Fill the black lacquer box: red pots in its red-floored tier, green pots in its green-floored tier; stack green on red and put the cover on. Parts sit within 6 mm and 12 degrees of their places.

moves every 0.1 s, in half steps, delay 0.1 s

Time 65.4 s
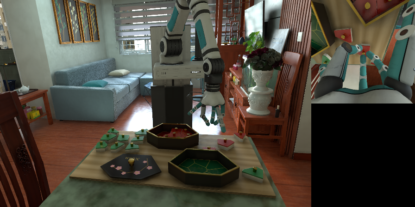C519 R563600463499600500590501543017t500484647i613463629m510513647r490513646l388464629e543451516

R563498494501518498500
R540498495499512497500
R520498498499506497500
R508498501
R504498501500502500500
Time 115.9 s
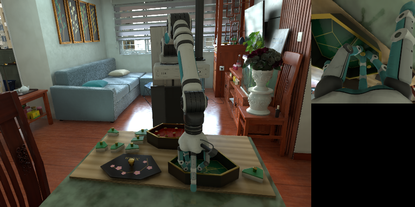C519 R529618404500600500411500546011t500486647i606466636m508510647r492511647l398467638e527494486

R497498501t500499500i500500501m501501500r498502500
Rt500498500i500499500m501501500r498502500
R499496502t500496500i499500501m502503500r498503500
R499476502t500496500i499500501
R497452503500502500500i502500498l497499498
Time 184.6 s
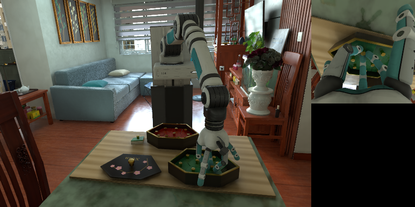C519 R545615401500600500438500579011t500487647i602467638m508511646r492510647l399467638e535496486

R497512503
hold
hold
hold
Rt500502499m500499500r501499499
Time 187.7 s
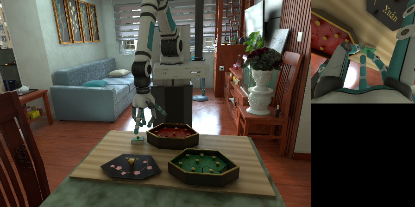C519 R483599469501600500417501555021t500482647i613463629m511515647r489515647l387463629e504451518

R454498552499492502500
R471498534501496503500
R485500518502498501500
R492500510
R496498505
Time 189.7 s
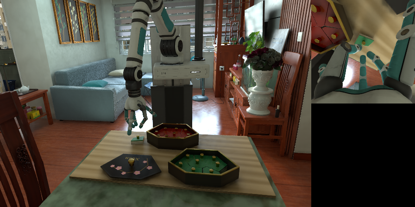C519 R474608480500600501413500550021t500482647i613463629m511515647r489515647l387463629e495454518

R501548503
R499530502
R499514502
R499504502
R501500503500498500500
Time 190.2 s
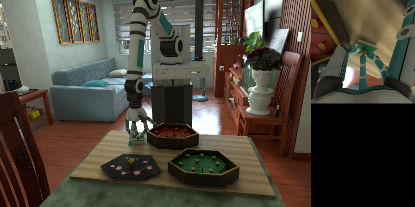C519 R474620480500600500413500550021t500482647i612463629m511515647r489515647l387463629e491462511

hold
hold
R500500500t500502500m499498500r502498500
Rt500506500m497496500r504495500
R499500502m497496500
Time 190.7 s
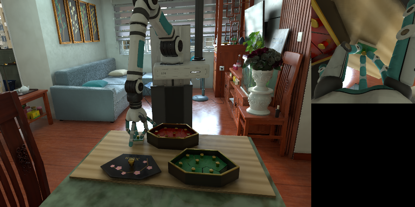C519 R474620479500600501413500549019t500483647i612463629m510514647r489514647l387463629e491462511

Rt500506500m497495500r504494499
Rt500506500m499499500r503496499
Rt500503498i499500501m498497498r503497498l501500501
Rt500504497i496501503m497497497r503497497l504501504
R501496503i495502504l506502505
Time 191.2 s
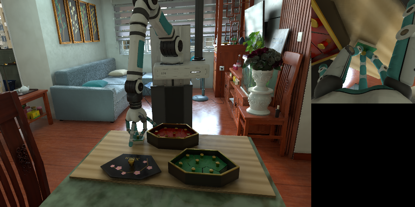C519 R474620480500600501413500549011t500487648i612463630m509512647r492511648l388463629e491462511

R499492502i495502504l506502505
R499484502i494502504
R501472503l505502504
R502450501
R503432499
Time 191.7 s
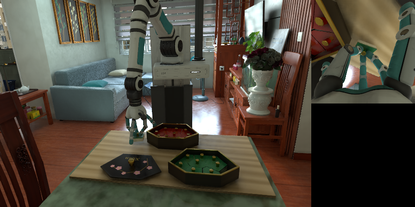C519 R474616480500600501413500549011t500487647i604466636m508511647r492511647l395466636e492460513

R511434491499498502500
R524448479500496500500
R544468458500494500500
R565484442500490500500
R579494430500488500500
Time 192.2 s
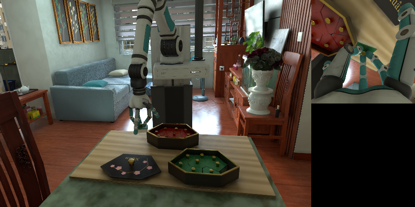C519 R482602472500600500411500546011t500487647i603466636m508511647r492511647l398467638e501451519

R588496423500486500500
R593498420499486497500
R591498420499486497500
R590498419498484499500
R591498420498484499500
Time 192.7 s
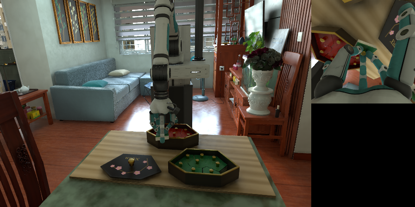C519 R507602450499600500406499533011t500487647i603466636m508511647r492511647l398467638e514455510

R591498420499486497500
R591498420501486498500
R591498420500486500500
R592498418498486499500
R590498419499486497500
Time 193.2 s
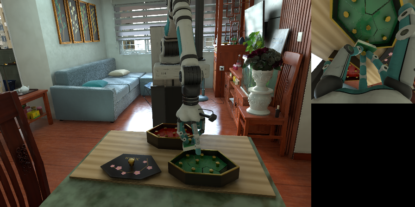C519 R533602427499600501402499520011t500487647i603466636m508511647r492511647l398467638e528466500

R587498420499486497500
R580498428498486499500
R570498439498488499500
R549498456498492499500
R531498473498496499500
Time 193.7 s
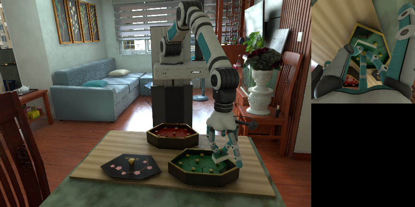C519 R555602407499600501400499507011t500487647i603466636m508511647r492511647l398467638e539482492

R515496486499498497500
R506496494t500504497i499500501r502498499l501500500
R501498498498498499500
hold
Ri499501501
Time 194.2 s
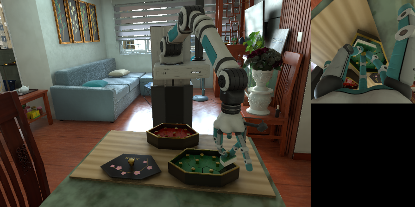C519 R559602404500600500400500505011t500488646i603466637m508511647r492511647l399467638e541487490

hold
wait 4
R497496503
hold
hold
hold
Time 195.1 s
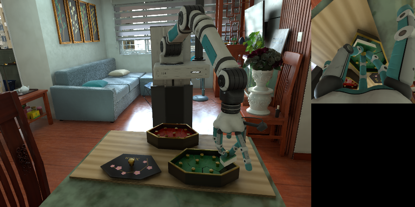C519 R559602404500600500400500505011t500488646i602467638m508512647r492511647l399467638e541486490

R495510502
R492522506
R492526506500498500500t500503499r503497498
R497522503
R502520501
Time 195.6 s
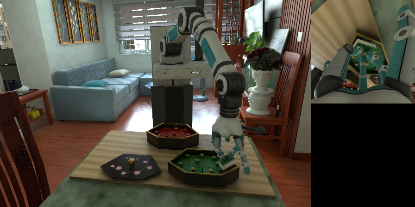C519 R558606404500600500400500505011t500488646i602467638m508512647r492511647l399467638e541488489

R504520499
R504526499
R502532501
R502530501
R501524503
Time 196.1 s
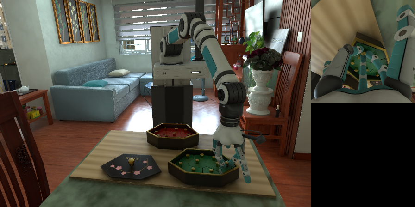C519 R559614404500600500400500504011t500488647i602467638m508512647r492511647l399467638e542494487

R499516502
R499510502
hold
hold
Rt500502499m498498499r502498499
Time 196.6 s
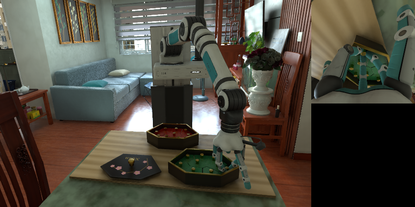C519 R559618404500600500400500504011t500488647i602467638m508511647r492511647l399467638e542498487

Rt500501500m499499500r501499500
Rt500499500m500501500r500501500
hold
Rt500499500m501501500r499501500
Rt500498500r499501500
Rt500496500m502502500r498502500
R499498502
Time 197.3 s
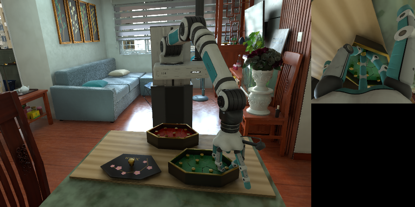C519 R559618404500600500400500504013t500487646i602467638m509513647r491512647l399467638e542498487

R499496502t500495501r498503500
R499480502r499502500
R499462504t500495502r500501500
R489448507t500499501i503499498m499499500l497499498
R475442512500498500500t500501500i507498495r500499500l493498495
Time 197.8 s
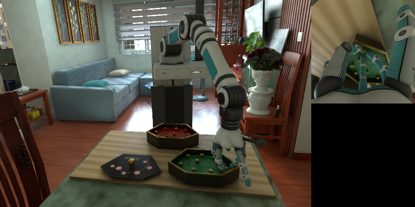C519 R559614404500600500400500504020t500482647i602467638m511514647r490514647l399467638e542494487

R455450518500494500500i508497494l492498494
R442466526500492500500i507497494l493498494
R436482531500492500500i505498496l495498496
R436492531500492500500l496498497
R449498525502494501500
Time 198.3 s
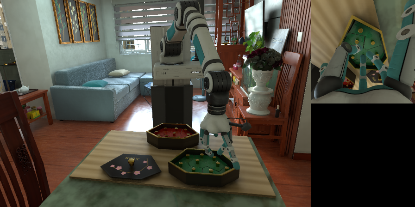C519 R547604409500600499400500499018t500483647i611464631m510513647r490514647l390464631e535481492

R467498516502496501500
R482498509
R490498505
Ri500500499
hold
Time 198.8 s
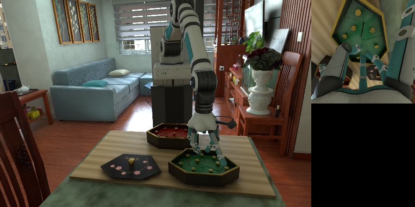C519 R539604413500600500400500496018t500483647i612463630m510513647r490514647l387463629e532477493

R497496501i501500499
Ri504499496
Ri504499496
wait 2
Rt500496501m502503501r498503501
Rt500473506m516522506r484522506
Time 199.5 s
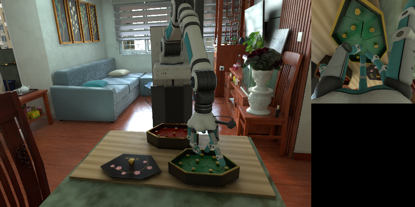C519 R539604413500600500400500496018t500483647i610464632m510513647r490514647l387463629e531477493

Rt500436502m535548505r466548504
Rt500417486i503499497m549567489r451568489l500500499
Rt500429476i502499497m544560479r456561478
Rt500459478m530541475r470541475
Rt500482487m515521483
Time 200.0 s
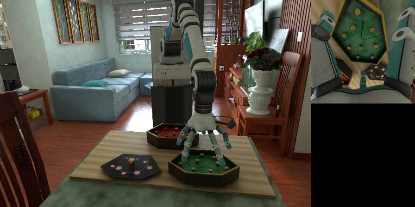C519 R539604413500600500400500496158t500394636i610464632m560582641r440583641l390464632e531477493

Ri503499496
hold
hold
hold
R499514502
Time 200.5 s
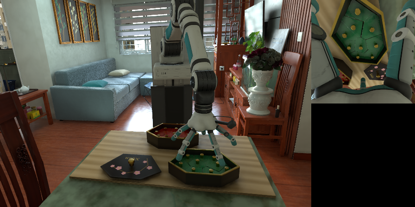C519 R539604413500600500400500496158t500383627i608465633m569595629r431594630l391464633e531477493

R501530503498498499500
R501542503
R501548504
R499544504
R497534501
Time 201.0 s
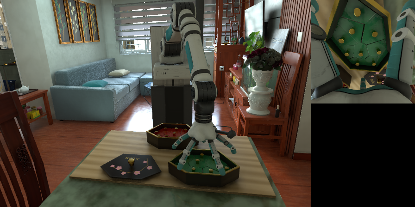C519 R539614413500600500400500495158t500383627i608465633m569595629r431594630l391464633e532483490

R497520501
R499510502
hold
hold
hold
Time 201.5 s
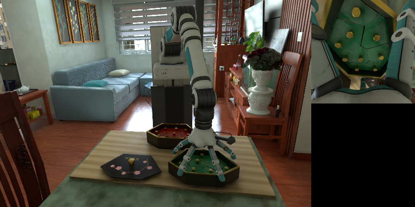C519 R539619413500600500400500495158t500383627i608465633m569595629r431594630l391464633e532487489

R497498501t500504502i500500498m498497502r503497502l500500498
R497500501t500505504i499501499m497495504r504495504l502501500
Rm497495504l502501500
Rt500505505m497495503r503495503
Rt500505504i496501501m497496502r503496503l503501500
Rt500501500i495501502m497497502r503496503l503501501
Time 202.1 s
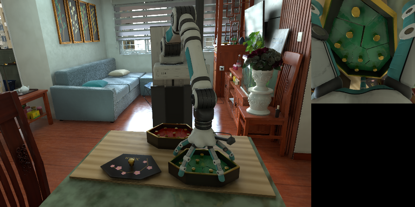C519 R539619413500600500400500495158t500388631i607466633m566590633r435589634l393465633e532487488

Ri495501503m497496504r503496504l504501502
Rt500499499i495502504m497496504r500499500l505502504
Rl505502504
Ri496501504m499499501
Ri496501504r500501500l505502504
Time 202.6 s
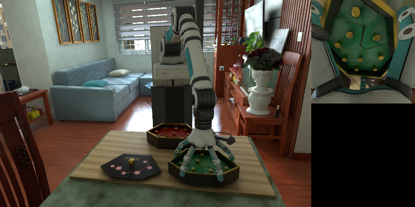C519 R539619413500600500400500495158t500388631i600468637m562585637r437586636l400467637e532487488

Ri495501504r500501500l505501504
Ri493502505
Ri497501501l505502504
Rl506502504
Rl507502504
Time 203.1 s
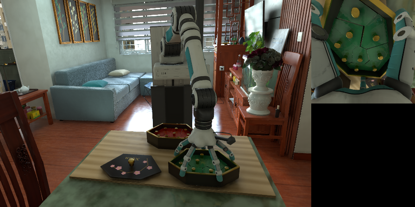C519 R539619413500600499400500495158t500388631i597469640m562586637r437587635l406469641e532487488

Rl507502504
Ri499500501l507502503
Rt500505503i492502504m495493504r505493504l508503503
Rt500515508i476508509m485480510r514481510l526508507
Rt500524512i459513511m476467513r523469513l542514507
Rt500526512i456513510m474464512r524467512l546515506
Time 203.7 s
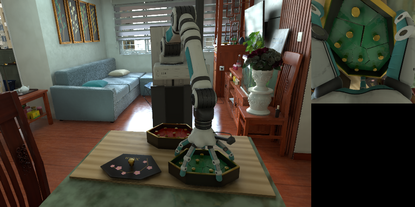C519 R539619413500600499400500495158t500390632i595471641m561583638r439584637l414472646e532487488

Ri458510510m474465512r524468512
hold
R499500502i458508510m473466512
R499496502
R499488502
R499470502i458507510
R499446502
R498428499i458506509r523470511l544515505
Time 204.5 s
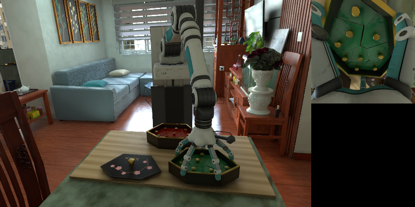C519 R539617414500600500400500495158t500390632i593472641m561582638r440583637l416472646e532485489

R497420503
R494430513
R489448526i458505509m472467511l544516505
R483470549
R477484566i457504509
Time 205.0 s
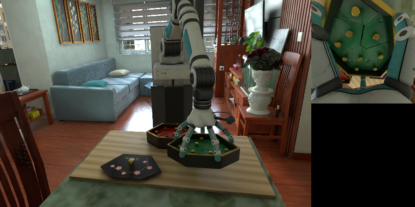C519 R538600416500600499400500495158t500390632i593472641m561582638r440583638l416472646e531472495

R471492583
R466494592
R465494596i457503509m472468511r522471511
R467494594
R467494594503502499500
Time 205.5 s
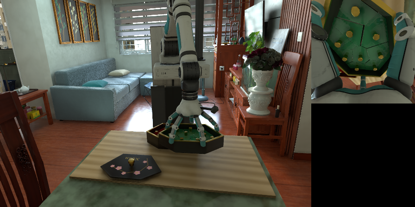C519 R530599439500600499400500495158t500390632i593472641m561582638r440583638l416472646e527459506

R465494596t501526512i457502509m471468511
R465494596502500501500
R467494594
R470494585
R474494574t501527512i457501509m471469511l545516505
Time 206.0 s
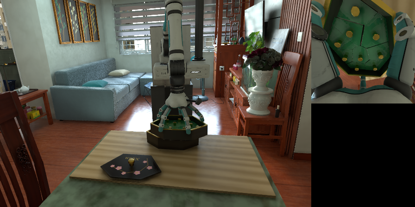C519 R521599465500600500400500495158t500389633i593472641m561582639r440583638l416472646e523448517

R482494553
R486494535
R491494520t501527512i456500509r521472511l546516505
R496494511
R499494504
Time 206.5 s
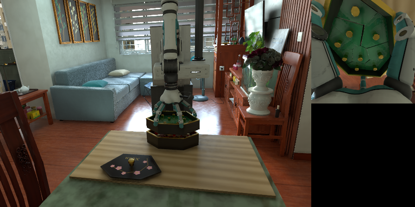C519 R516599478500600500400500495158t500389633i593471641m561582639r440583638l416472646e520445522

hold
Rt501527512i456499509m471470511
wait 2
R497504501500502500500
R496512501
R496510501500502500500t501527512i456498508m470471511r521473511l547516505
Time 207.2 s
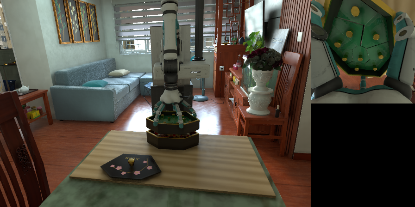C519 R516600478500600500400500496158t500389633i593471641m561582639r440583638l416472646e520445521

R497506503t501527512
R499502504t501527512
R499502502t501527512i456497508
R499502502t501527512r520473511
R499500502t501527512m470472511
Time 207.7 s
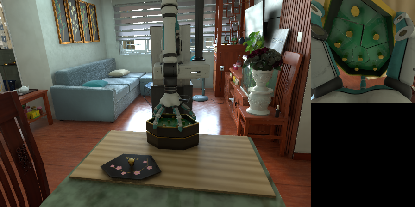C519 R516603478500600500400500497158t500389632i593471641m561582639r440583638l416472646e520447519

R499498502t501527512l548516505
R499500502t502527512r520474511
Rt502527512i456496508
R499500502t502527512
Rt502527512
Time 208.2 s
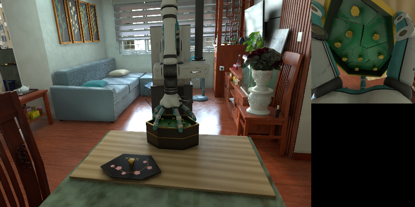C519 R516604478500600499400500497158t500389632i593471641m561582638r440583638l416472646e520448518

Rt502527512
Rt502527512i455496508
Rt502527512m470473511
R499504502t501520510i465501509m478479510r514481509l536512506
Rt501507504i489500504m493493505r505494504l512504504
R497502501t500499500i500499500m501500500r500501500l500500501
Rt500499500i500499500l500500501
R499500502t500500499i500499500m500500499r500501500l500500501
R499500502t500500499i500499500m499501499r500501500l501501501
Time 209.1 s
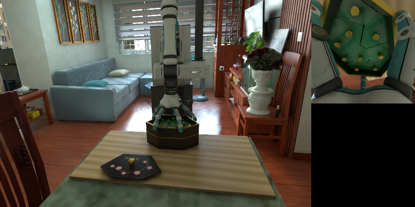C519 R516605478500600500400500497158t500387631i596471640m563583637r439585637l412471645e519448517

Rt500498497i502499498m501502498r498502499l500500499
Rt500495495i509496494m504507496r495507495l495499496
Rt500494494i515493489m507511492r493509493l487496490
R499496504t500497498i515494490l481494486
R499484504i509496494l482495488
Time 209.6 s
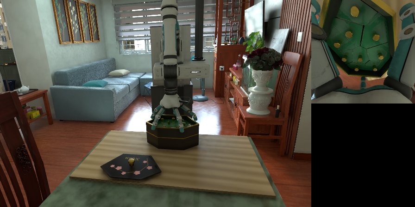C519 R516605478500600500400500497158t500385628i607466633m568592631r433593631l404469640e520448517

R499470502t500498499i503499498l486496491
R499456502r499501499
R497448501
R497454501
R499466502m501502498
